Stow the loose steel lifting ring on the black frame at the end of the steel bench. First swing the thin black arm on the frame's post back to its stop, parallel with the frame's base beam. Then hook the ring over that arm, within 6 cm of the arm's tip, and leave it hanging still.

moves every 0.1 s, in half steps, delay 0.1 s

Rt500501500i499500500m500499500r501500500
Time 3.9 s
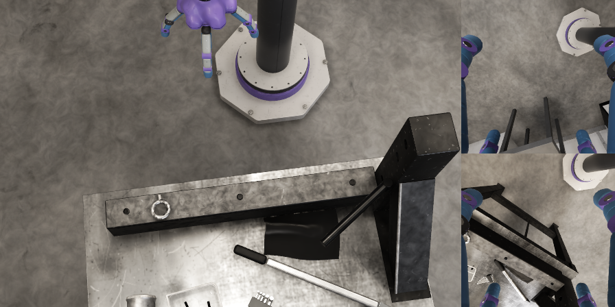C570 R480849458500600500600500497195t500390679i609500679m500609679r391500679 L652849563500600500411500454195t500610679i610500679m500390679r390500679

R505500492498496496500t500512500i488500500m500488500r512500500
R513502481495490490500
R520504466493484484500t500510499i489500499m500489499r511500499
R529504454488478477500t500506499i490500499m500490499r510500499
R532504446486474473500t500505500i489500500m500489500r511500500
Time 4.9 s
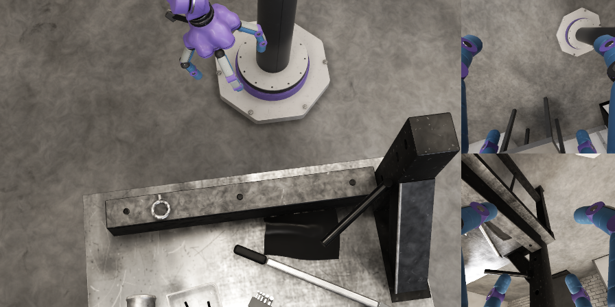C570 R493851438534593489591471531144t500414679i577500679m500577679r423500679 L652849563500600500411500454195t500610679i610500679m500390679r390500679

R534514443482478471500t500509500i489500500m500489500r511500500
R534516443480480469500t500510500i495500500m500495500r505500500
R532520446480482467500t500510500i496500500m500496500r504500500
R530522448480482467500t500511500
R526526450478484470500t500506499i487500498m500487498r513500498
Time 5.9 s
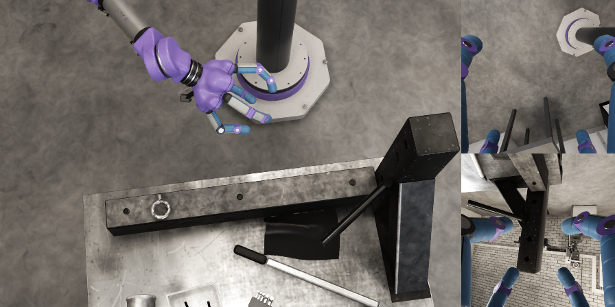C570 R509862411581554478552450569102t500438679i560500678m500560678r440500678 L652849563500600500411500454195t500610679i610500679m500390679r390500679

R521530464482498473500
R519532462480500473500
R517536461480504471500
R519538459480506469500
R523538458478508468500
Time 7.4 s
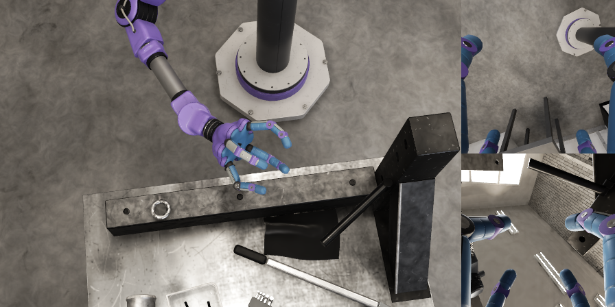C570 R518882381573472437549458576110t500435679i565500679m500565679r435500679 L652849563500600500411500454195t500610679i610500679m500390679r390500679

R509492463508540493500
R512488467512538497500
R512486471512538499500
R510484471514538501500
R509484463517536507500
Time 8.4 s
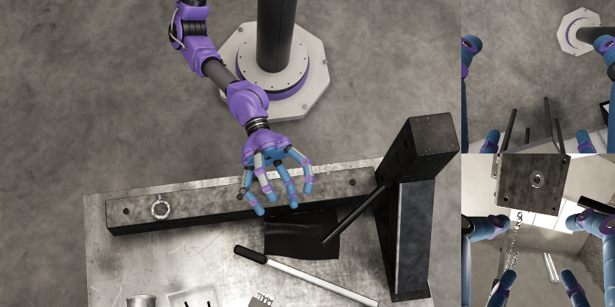C570 R524880359529500404586456526110t500435679i565500679m500565679r435500679 L652849563500600500411500454195t500610679i610500679m500390679r390500679

R536496477528496528500
R535500483526494528500
R533500492526490528500
R532502498526488528500
R528506502526486528500
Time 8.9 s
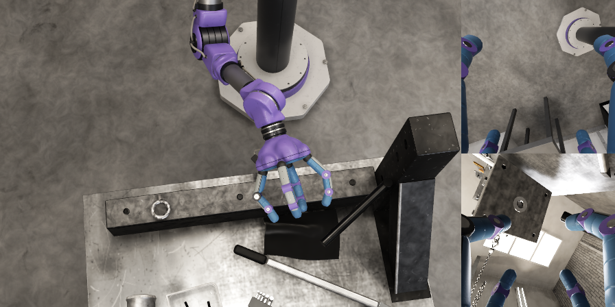C570 R534880354530530410594474522110t500435679i565500679m500565679r435500679 L652849563500600500411500454195t500610679i610500679m500390679r390500679

R529508506526484528500
R525510510526482528500
R523512514526482528500
R521514517524482526500
R521516518524482526500
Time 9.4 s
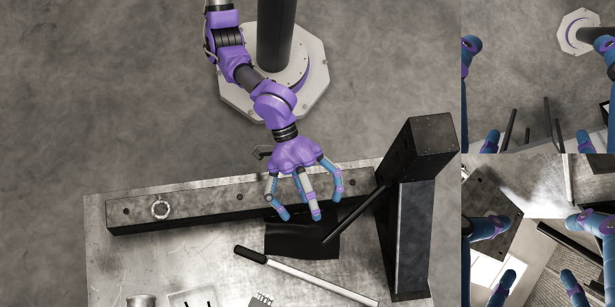C570 R541884357532557424594492533110t500435679i565500679m500565679r435500679 L652849563500600500411500454195t500610679i610500679m500390679r390500679

R517514515520484521500
R513508511513488515500
R506506506509494507500
hold
hold
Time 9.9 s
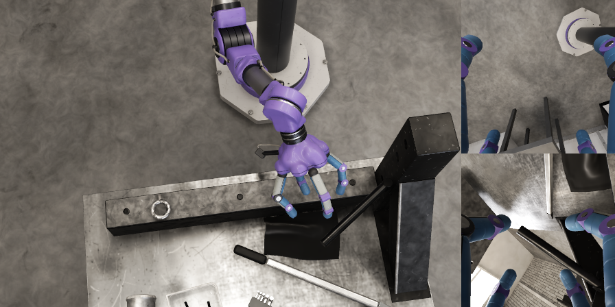C570 R544887361530570436591500542110t500435679i565500679m500565679r435500679 L652849563500600500411500454195t500610679i610500679m500390679r390500679

hold
R511516489
R524532476
R535548463500500502500
R539554459
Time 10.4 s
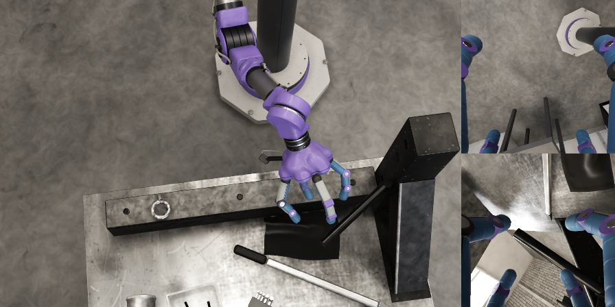C570 R548893356530571436591500543110t500435679i565500679m500565679r435500679 L652849563500600500411500454195t500610679i610500679m500390679r390500679

R541562459498502500500
R537564463
R526560476
R511556491498502500500m497501500
R493546513498508500500
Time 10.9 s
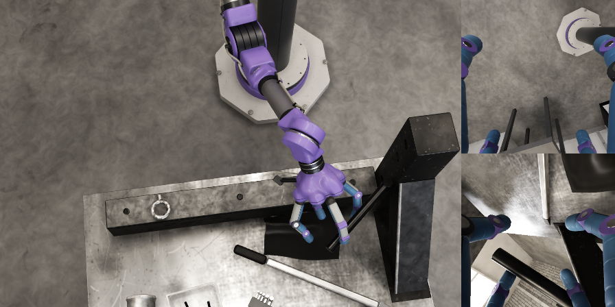C570 R556908349529571436591500542110t500435679i565500679m500564679r432500679 L652849563500600500411500454195t500610679i610500679m500390679r390500679

R480532530500516500500r504500500
R473514546500524500500m501500500
R472506556500530500500m501500500r505500499
R474504560500534500500r505499499
R480502560500536502500
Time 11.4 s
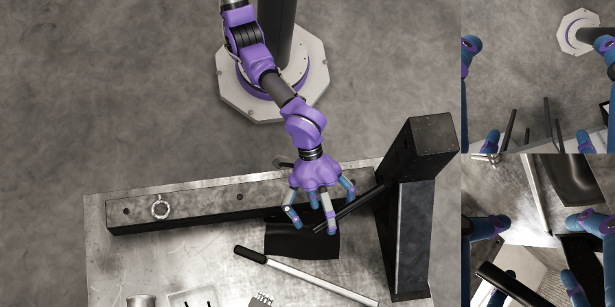C570 R550913359517570431597500524110t500435679i565500679m500565679r434501679 L652849563500600500411500454195t500610679i610500679m500390679r390500679

R486500555500534502500
R492500551500528500500r503499500
R495500540502522500500
R496500530502518502500
R499500516
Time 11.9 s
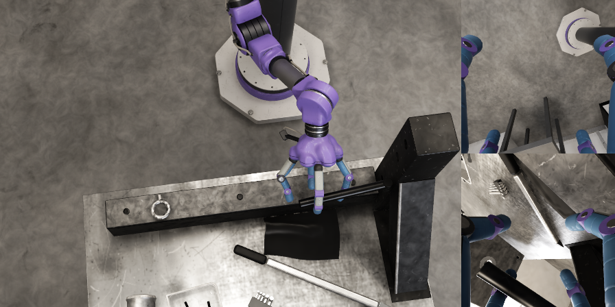C570 R546913371500571429600500499110t500435679i565500679m500565679r436500679 L652849563500600500411500454195t500610679i610500679m500390679r390500679

R500500506500504500500
Rr501500500
hold
hold
R498500504
R499500508
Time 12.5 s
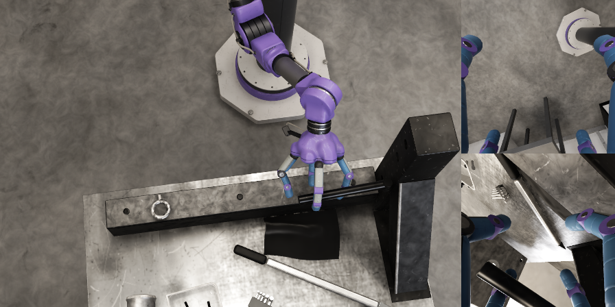C570 R546913373497571429600500496110t500435679i565500679m500565679r436500679 L652849563500600500411500454195t500610679i610500679m500390679r390500679

R499500510
R499500512r500499500
R499500512
R499500512
R499500512r500501500
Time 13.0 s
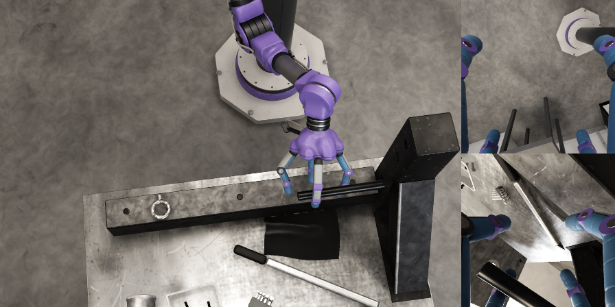C570 R546913375497571429600500496110t500435679i565500679m500565679r435499679 L652849563500600500411500454195t500610679i610500679m500390679r390500679

R499500512r501501500
R500500500
Rr506500500
Rr507500499
R500498500r506500499
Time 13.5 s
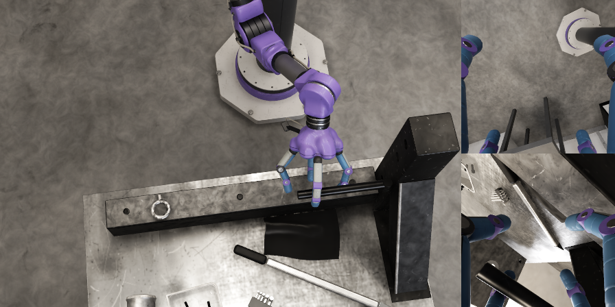C570 R546913376497571430600500496110t500435679i565500679m500565679r433500679 L652849563500600500411500454195t500610679i610500679m500390679r390500679

Rr506500499
Rr506500499
hold
R488498497
R469498490r506500500
R443498486r505499500
R423496484
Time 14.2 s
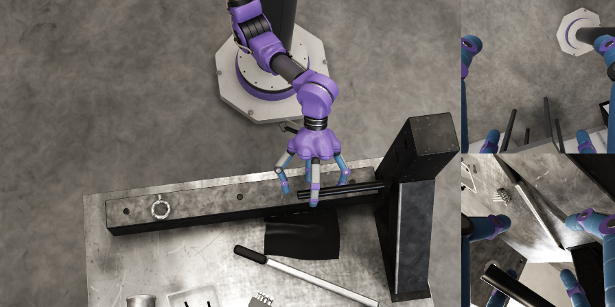C570 R542913375497571430600500496110t500435679i565500679m500565679r438501679 L652849563500600500411500454195t500610679i610500679m500390679r390500679

R405498487500504500500r501499500
R395500494502506500500r498499500
R392504500504508500500r496500500
R390506504504510500500
R390508504506512500500
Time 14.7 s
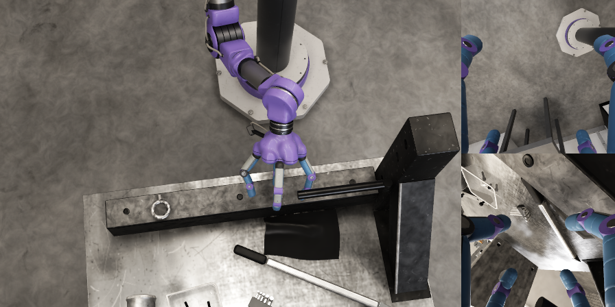C570 R516913373494572431600500491110t500435679i565500679m500565679r437500679 L652849563500600500411500454195t500610679i610500679m500390679r390500679

R390506504506514500500
R390504502506512500500
R390504502506512500500
R390506502506512498500
R392506502504512498500
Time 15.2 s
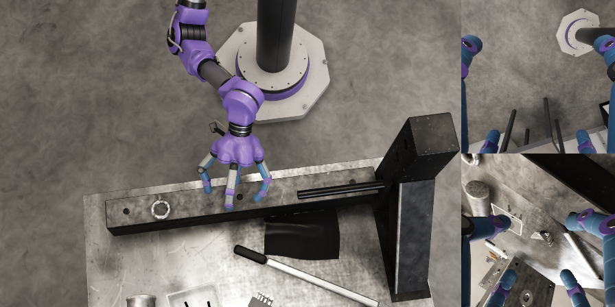C570 R489914374487574434598500481110t500435679i565500679m500565679r436500679 L652849563500600500411500454195t500610679i610500679m500390679r390500679

R390504502504512500500
R390504502506512500500
R392504502506512500500
R396504502506512500500
R410504503504510498500
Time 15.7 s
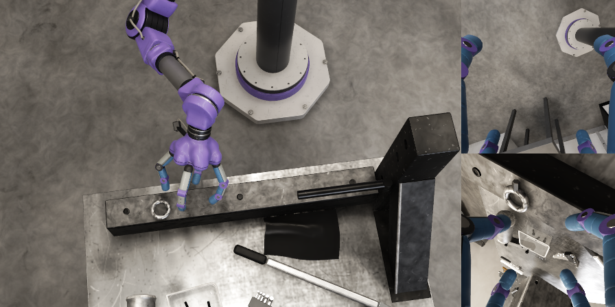C570 R460916375481577439595500470110t500435679i565500679m500565679r436500679 L652849563500600500411500454195t500610679i610500679m500390679r390500679

R426504501502508498500
R454502501502504500500
hold
R498500500
hold
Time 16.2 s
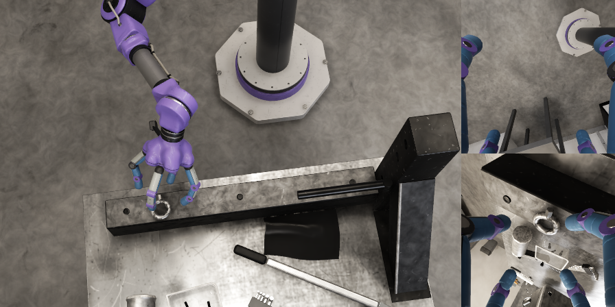C570 R445916376478578442594500465110t500435679i565500679m500565679r436500679 L652849563500600500411500454195t500610679i610500679m500390679r390500679

hold
Rt500499500i503500500m500501500r497500501
Rt500490502i518500502m500510502r480500503
Rt500475503i542500501m500526503r457500499
Rt500463501i563500488m500537501r439500488
Rt500468498i560500478m500535498r445500482
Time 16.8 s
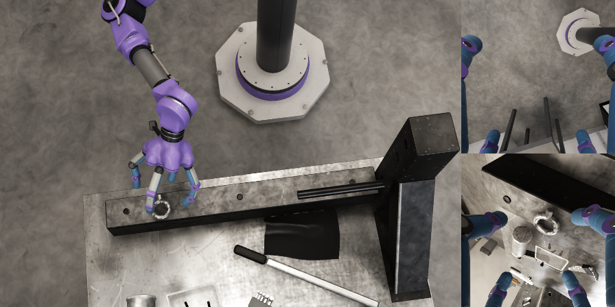C570 R444917376478579442594500465132t500424681i583500682m500575681r416500682 L652849563500600500411500454195t500610679i610500679m500390679r390500679

Rt500481497i533500483r467500485
Rt500491498i516500489r483500489
Rt500496499i509500493r489500491
Ri507500495
R500502498t500512500i504500496m500491500
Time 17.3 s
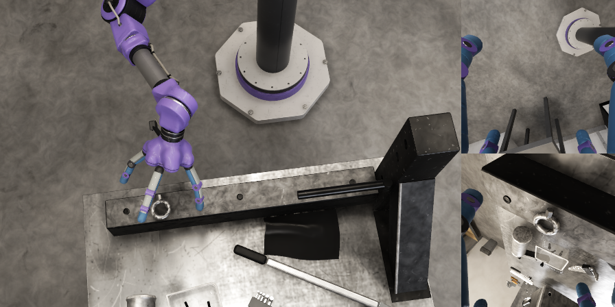C570 R444917376478579442594500465195t500390679i642500661m500610679r359500662 L652849563500600500411500454195t500610679i610500679m500390679r390500679

R498506496t500513500m500488500
R497512492t500511499m500490499
R495516490t500506499m500491499
R495518488t500505500m500490499
R495520488t500505500m500489500
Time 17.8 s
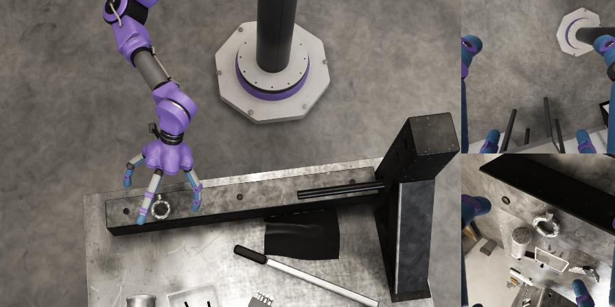C570 R444919374478579442594500465173t500404679i641500662m500596679r355500658 L652849563500600500411500454195t500610679i610500679m500390679r390500679

R495520488t500506500m500488500
R497520488t500507500m500488500
R497518488t500508500m500488500
R495518486500502500500t500508500m500488500
R495518488t500508500m500488500
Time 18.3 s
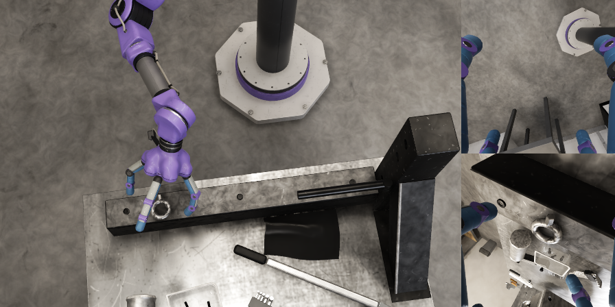C570 R443924371478579442594500465145t500414679i641500662m500578679r355500658 L652849563500600500411500454195t500610679i610500679m500390679r390500679

R497518490t500508500m500488500
R498516494t500508500m500488500
R500514498t500508500m500488500
R498514500t500510500m500488500
R500514500t500511500m500488500
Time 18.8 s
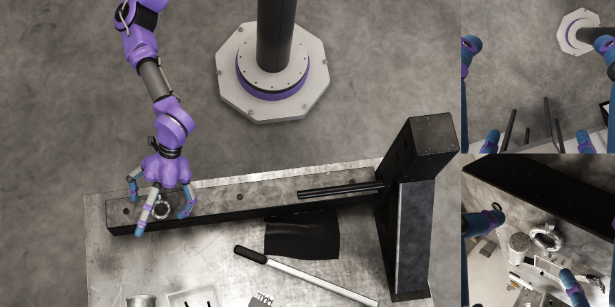C570 R442928369478579443593500464114t500427679i641500662m500561679r355500658 L652849563500600500411500454195t500610679i610500679m500390679r390500679

R500512500t500512500m500488499
R500510500t500512500m500495500
R500506500t500512500m500495499
R500504500t500512500m500496498
Rt500501500m500498500
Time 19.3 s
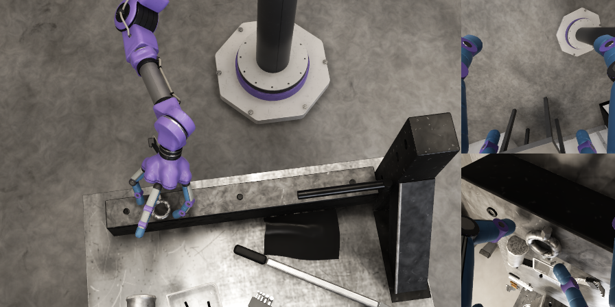C570 R442931369478579443593500464083t500445679i641500662m500548679r355500658 L652849563500600500411500454195t500610679i610500679m500390679r390500679

Rt500509497i503500497m500485494r503500503
Rt500503499i505500495m500498500r499500500
Rt500512497i504500497m500486495r503500503
Rt500502499i509500492m500506501r499500499
R502502500i505500496r499500499
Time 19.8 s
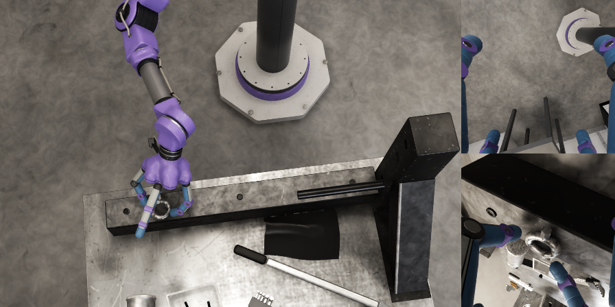C570 R442931369478579443593500464062t500456677i640500663m500538676r355500658 L652849563500600500411500454195t500610679i610500679m500390679r390500679

R504506500500498498500i503500497
R504510502
R500510502
R500510500i503500497
R500512500
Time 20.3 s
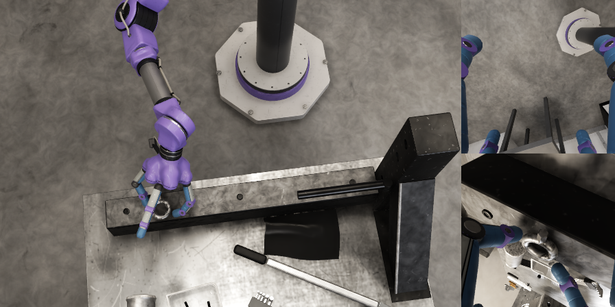C570 R442933369479579442594499465067t500457676i643500660m500543676r354500658 L652849563500600500411500454195t500610679i610500679m500390679r390500679

R500512500i504500496
R500500500
hold
Rt500499500
hold
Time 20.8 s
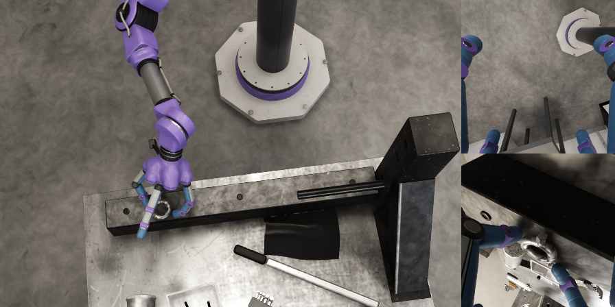C570 R442934369479579442594499465067t500456676i643500660m500543676r354500658 L652849563500600500411500454195t500610679i610500679m500390679r390500679

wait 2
Rt500501498i503500497m500499499
Rt500504499i502500498m500494498r501500501
Rt500510497i499500501m500486495r507500506
Rt500514494i495500504m500480491
R500502498t500499500i504500496m500502500r499500499
Rt500498500i504500497m500503501r498500498
R500506496i501500499m500502500r500500499
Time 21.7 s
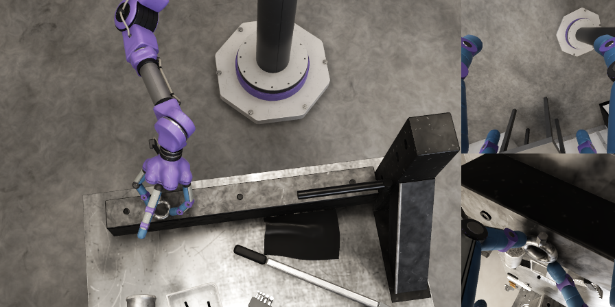C570 R442934369479579442594499465049t500465672i639500663m500533672r359500662 L652849563500600500411500454195t500610679i610500679m500390679r390500679

R500508494t500501499i497500502r503500503
R500508496t500503497i496500503m500498497r503500503
R498508496i497500502m500498497r503500502
R498508496r501500501
Rt500501498i499500501m500497498r501500500
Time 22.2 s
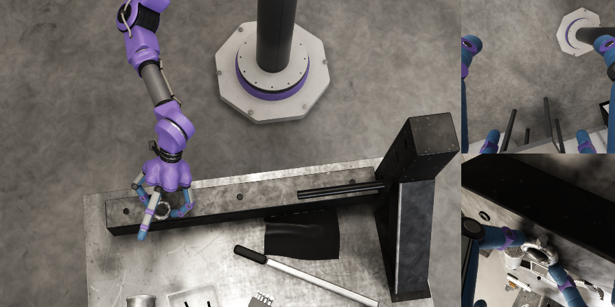C570 R442935368479579442594500465054t500463671i639500663m500536670r362500664 L652849563500600500411500454195t500610679i610500679m500390679r390500679

Rr501500501
Rt500502499m500497498r501500500
Rt500503499m501497498r501500500
hold
hold
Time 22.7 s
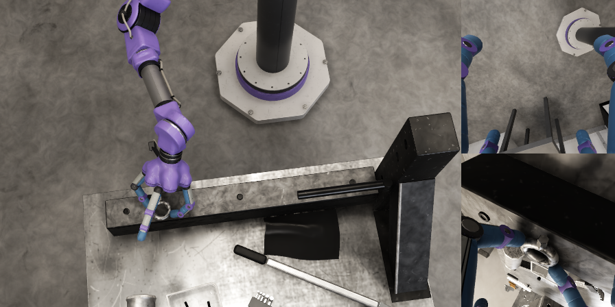C570 R442935368479579442594500465054t500463670i638500664m500536669r363500664 L652849563500600500411500454195t500610679i610500679m500390679r390500679

R502504500t500503498m501496498r499500500
hold
hold
R502502500t500502499m500498499
R502498502498500500500t500500501m500500501
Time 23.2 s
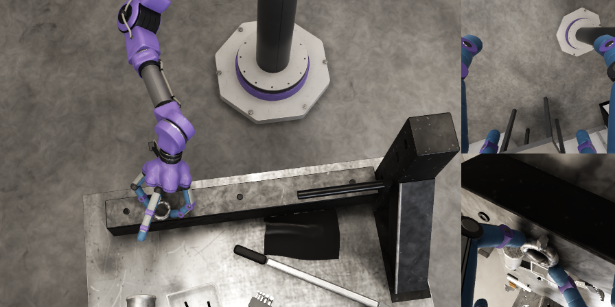C570 R442935368479579442594500465054t500463669i638500664m500536669r362500664 L652849563500600500411500454195t500610679i610500679m500390679r390500679

R500496502494500502500t500498503m500502503
R500496502490500505500t500499503m500503504
R500500498486500505500m500502503
R500504496486500503500t500501499m500499499
R498506496t500500499i502500498m500498497r498500498
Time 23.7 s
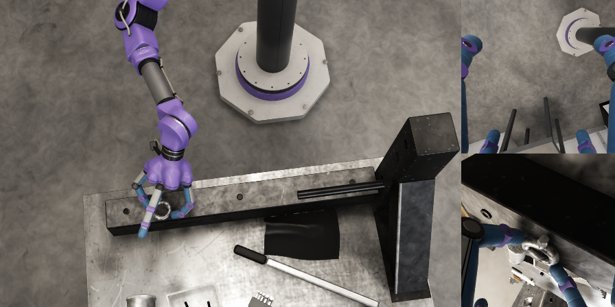C570 R442935368476573436594500465059t500461672i638500664m500539673r362500664 L652849563500600500411500454195t500610679i610500679m500390679r390500679

R498506496t500500497i508500494m500498495r492500493
R500508496t500504496i506500495m500497499r494500495
R500508498500500500500t500510494i498500502m500489497r502500502
R500506498t500514493i492500506m501483495r508500506
Rt500511494
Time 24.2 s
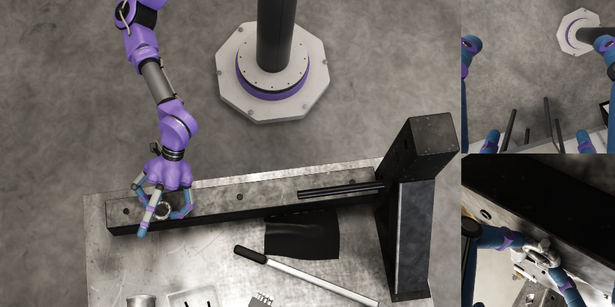C570 R442935367476572435594500465053t500464668i642500661m499536670r358500661 L652849563500600500411500454195t500610679i610500679m500390679r390500679

Ri492500506m502484493r508500506
Rt500513493i492500505m502481491r508500505
R500504500500500500500t500518489i492500505m502473484r508500505
Rt500519488i492500505m502472483r508500505
Rt500519488i492500505m502471482r508500505
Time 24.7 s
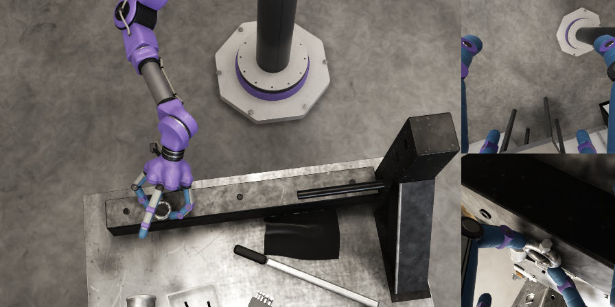C570 R442935367476572435594499465050t500465667i629500670m499535670r371500670 L652849563500600500411500454195t500610679i610500679m500390679r390500679

Rt500517489i492500505r509500505
Rt500514491i491500504m504475484r508500504
Rr506500503
Ri495500502r505500502
R502502502
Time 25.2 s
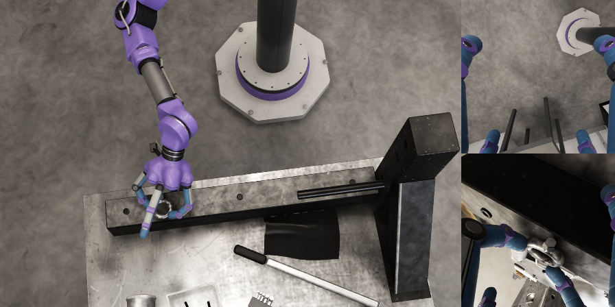C570 R442935367476572434594500465045t500467665i617500676m497532668r382500676 L652849563500600500411500454195t500610679i610500679m500390679r390500679

R506492506502500498500
R515478509501500492500
R523466512503500484500t500517489m502475482
R533460514504498476500
R545460515506498468500t500516489m498482482
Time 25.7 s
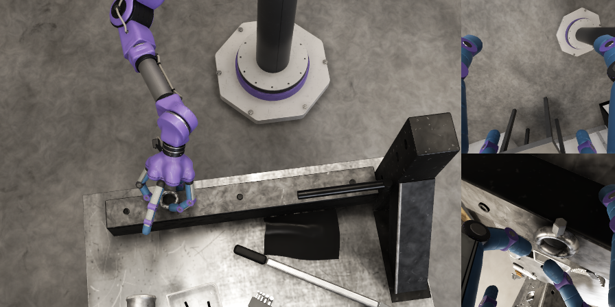C570 R446930369482574435593492465015t500480658i616500677m502514657r385500677 L652849563500600500411500454195t500610679i610500679m500390679r390500679

R551464514505500464500t500513495m498490493
R498502500500500502500t500496509i530500481m499509513r469500481
Rt500494510
R486514495t500497507m500507511
Rt500503502m500500504
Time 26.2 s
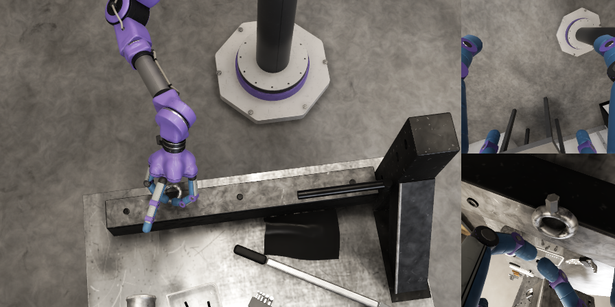C570 R449927370488576436593485465011t500484662i644500660m500515662r357500660 L652849563500600500411500454195t500610679i610500679m500390679r390500679

Rt500504500m500496501
Rt500505500m500495500
Rt500505500m500495500
Rt500505500m500495500
R500500504t500488500m500512500
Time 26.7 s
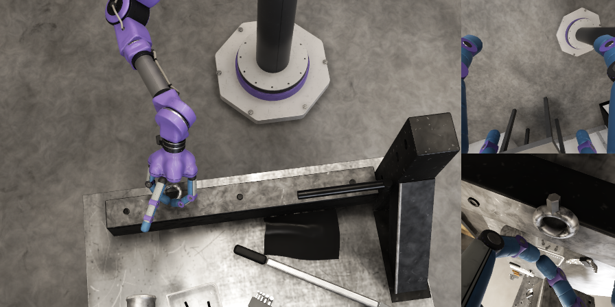C570 R449927370488576436593485465000t500491663i645500658m500509663r355500658 L652849563500600500411500454195t500610679i610500679m500390679r390500679

R501498512500502502500t500477501m500523501
R501498520500502504500t500476508m500534513
R502496526502502504500t500477513
R502496528502504504500
R502496530502504506500
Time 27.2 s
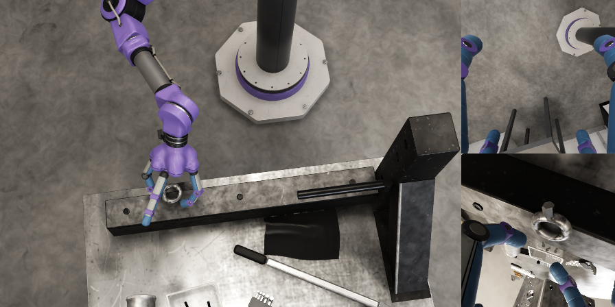C570 R449927374485576437592488463060t500461673i646500658m500541675r355500658 L652849563500600500411500454195t500610679i610500679m500390679r390500679

R502500528502504506500
R502502522t500498500
R501508514502502502500t500499499
R502514506
R502520502
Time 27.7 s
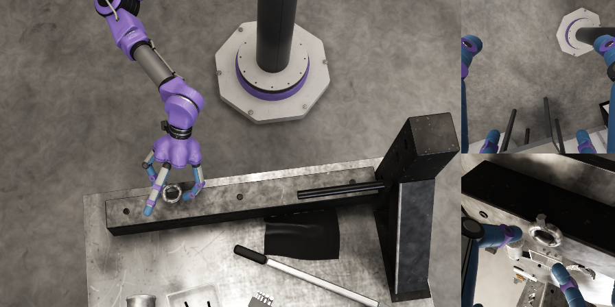C570 R450928380480576438592492461068t500456676i646500658m500544676r355500658 L652849563500600500411500454195t500610679i610500679m500390679r390500679

R500520500
R500518500
R500516500
R498510500
R500504500
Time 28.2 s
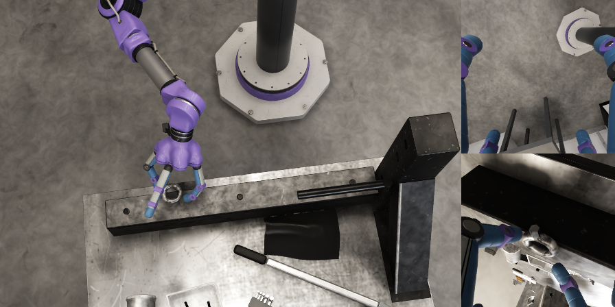C570 R450932380480576439592492461068t500456676i646500658m500544676r355500658 L652849563500600500411500454195t500610679i610500679m500390679r390500679

hold
R500500500
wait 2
R500502500
R498506502500500502500
R498508502
